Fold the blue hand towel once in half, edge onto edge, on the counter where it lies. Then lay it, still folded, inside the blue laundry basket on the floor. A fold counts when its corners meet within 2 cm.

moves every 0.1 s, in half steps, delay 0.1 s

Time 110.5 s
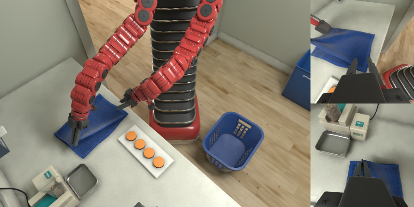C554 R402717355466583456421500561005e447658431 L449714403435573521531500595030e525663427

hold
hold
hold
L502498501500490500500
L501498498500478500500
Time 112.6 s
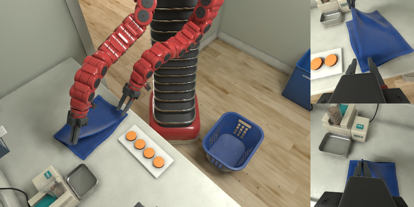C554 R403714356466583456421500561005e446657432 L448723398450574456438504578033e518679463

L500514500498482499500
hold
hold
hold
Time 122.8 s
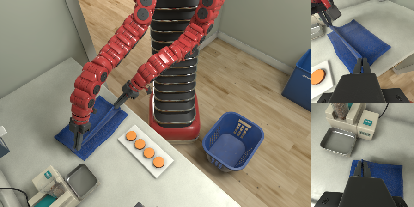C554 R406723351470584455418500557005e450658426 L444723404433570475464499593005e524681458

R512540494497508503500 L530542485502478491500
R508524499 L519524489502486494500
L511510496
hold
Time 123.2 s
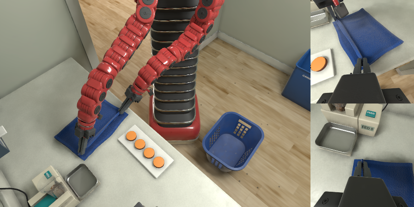C554 R408729350468584456419500559005e453658423 L447728402439573470455500589005e524682460

hold
hold
R502496501500500500519 L502498501500500500519
hold
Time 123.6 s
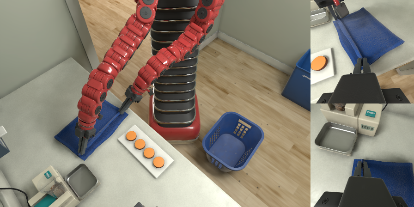C554 R408729350467583456419500559005e454658423 L448728402439573469455500589005e524682460

hold
hold
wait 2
R503496503 L504496501
R510494498 L511496496
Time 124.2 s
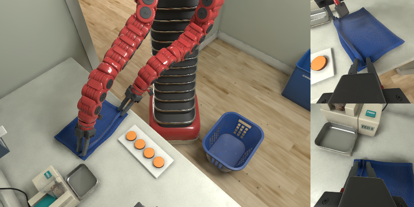C554 R408729350467583456419500559024e454658423 L448728402439573469455500589024e524682460

R515492494 L519494489
R520492491 L524494486
R519492492 L527494486
R518486497 L526488493
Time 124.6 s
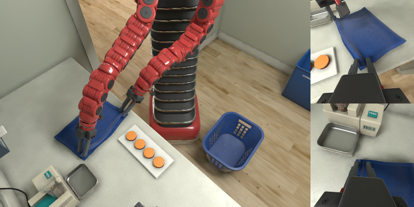C554 R409728349467583456419500559024e455658422 L450728400439573469455500589024e525682459

R515478504 L521480499
R512466510 L515466507500504500500
R511458514498500499503 L508458509500510500503
R511458519 L501454508499522502500
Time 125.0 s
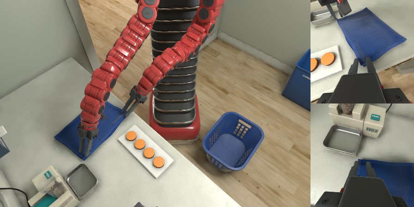C554 R412725348467583455419500559024e456658423 L454726400439573470455500589024e528682458

R512460517500500500504 L495458509500534500504
R511466519 L492466509500542500500
R508472519500500500506 L493470505500544500500
R508478519 L492476504500544500500
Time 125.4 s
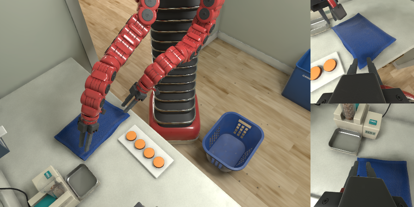C554 R414718351467583455419500559024e453658430 L453718401434573482474500596028e529678450

R505484519 L488478498498540499500
R503490518 L487484497498534499500
R503492513 L490492500501528498503
hold
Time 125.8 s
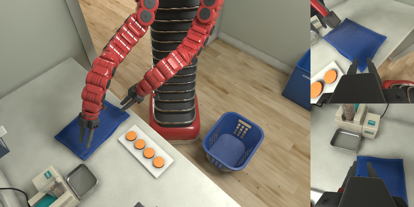C554 R415715354467583455419500559030e451658433 L451716401432573496494501600028e528674443

hold
hold
hold
hold
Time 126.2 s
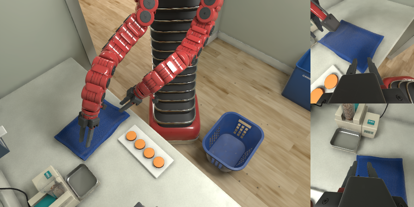C554 R415715354467583455419500559030e450658434 L450715400432573501501500600031e528671439

hold
R493498499502494501503 L493498502500490500500
R484500495503486500505 L485502503500480497504
R475508493503480500500 L478510505501468496500
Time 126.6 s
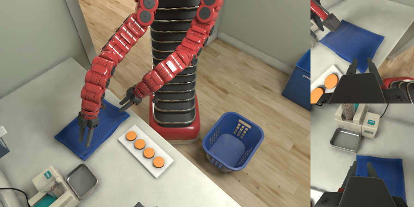C554 R413715354469583455417500556031e449658433 L449715400432574498497500600031e526672440

R474516491503476497507 L478518505501460496507
R477526494504472498500 L481528505502456494500
R481534495504470498500 L483534502499454494500
R488538496503472500500 L490540500499454494500
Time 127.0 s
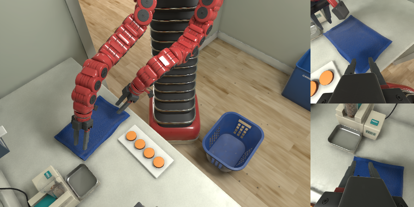C554 R408720352477585453410500543038e446658430 L445720401438576483473499596038e522675449

R496546499503474500500 L494544498499458494500
R499550502503482500500 L500548500500470497500
R503544500500490500503 L500546503498484499503
R505532504 L503532503
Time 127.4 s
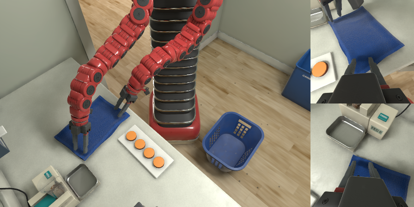C554 R407727351483586451405500532038e444659428 L444727400444578472455500589038e518677454

R505514504 L503514503
R502502504499500502497 L502502501499500502497
hold
hold
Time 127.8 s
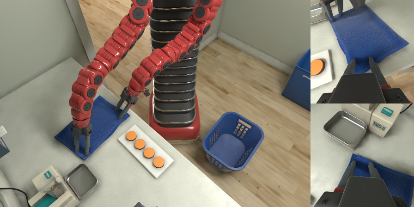C554 R408731352484586451405500531038e444660427 L444730400444578471454500589038e519679456

R502498501
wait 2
R502498501500500500503
L502500501500500500503
R502500501
L502502501
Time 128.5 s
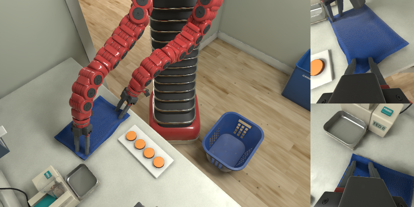C554 R408731352484586451405500531041e444660427 L444731400444577471454500589040e519679455

R503502503500500500497 L502500501500500500497
hold
L502502501
R502500501500500500496
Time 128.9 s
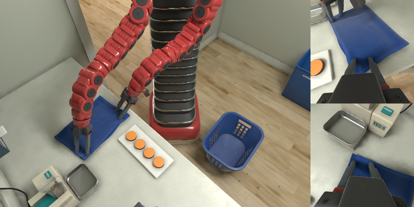C554 R408731352484586451405500531038e444660427 L444731400444577471454500589038e519679455

hold
R500500503500500500503
L502502501501500498503
hold
R503500503
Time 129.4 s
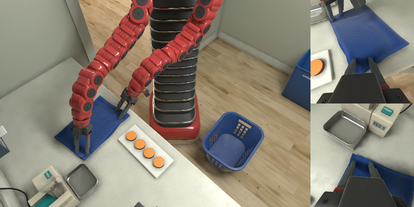C554 R408731352484585451405500531040e444660427 L444731400444577471454500589038e519679455

hold
L502500504500500500497
hold
hold
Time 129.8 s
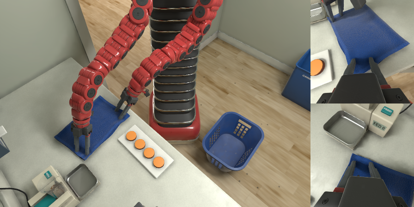C554 R408731352484585451405500531040e444661427 L444731400444577471454500589038e519679455

L502502501
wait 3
R503504503 L502502501500500500503
L502504501
hold
hold
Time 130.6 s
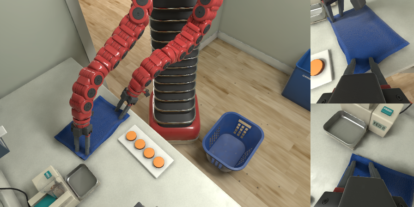C554 R408731352483585450405500531040e444661427 L444731400444577471454500589041e519679455

L502504501501500498497
R502504504501500498490 L502504501501500498490
L502504501501500498490
R503506505501500498490 L500506500501500498490
R505504507 L500506500501500498490
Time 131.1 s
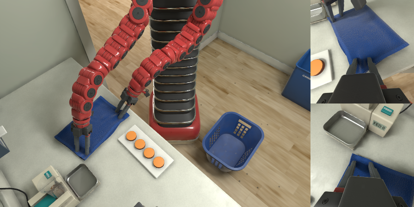C554 R408731352484585451405500531030e444661427 L444731400444577471454500589028e518679455

R507504508502500501490 L498504499501500498490
R507504508502500501490 L498504499501500498490
R506506505500500500490 L498506499500500500491
R506504505501500498490 L498506499500500500494
